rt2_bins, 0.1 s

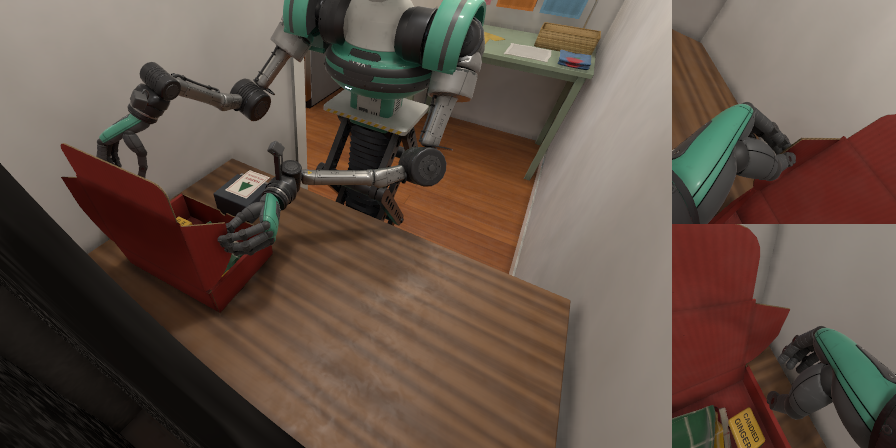R 630 -297 225, 26 18 -95, 68 -73 5, 40, tips 15 19 124, 21 74 126, 4 74 125, -13 75 122, -28 77 109. L 644 16 216, 90 -43 -10, -43 -90 -1, 0, tips 16 -40 124, 19 -52 125, 4 -52 124, -13 -52 121, -27 -50 109. Base. Camera 912 417 694, -62 -36 -70, -53 85 4

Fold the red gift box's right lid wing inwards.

0 130 127 134 123 129 139 147 128 128 128 128 128 128 128 128 128 128 128 128 128 128 128 128 128 128 128 128 128 255 128 128 128 128 128 128 128 128 128 128 128 128 128 128 128 128 128 128
